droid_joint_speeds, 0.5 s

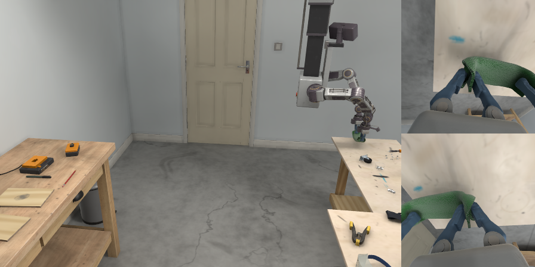R joints 103 19 45 91 41 -15 -26, 402 -131 84, -2 14 -99, 16 -98 -14, 4. L joints 112 -14 29 89 16 -19 27, 381 0 84, 2 -14 -99, 16 -98 14, 5. Torso joints 482. Base. Camera -78 -2558 1080, -27 88 -40, 96 29 -1

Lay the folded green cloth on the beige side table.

[-0.24, -0.08, -0.07, -0.24, -0.13, 0.04, -0.07, 0.39, -0.36, 0.02, 0.01, -0.28, 0.14, 0.07, -0.20, 0.38, 0.002, 0.000, 0.000, 0.000]
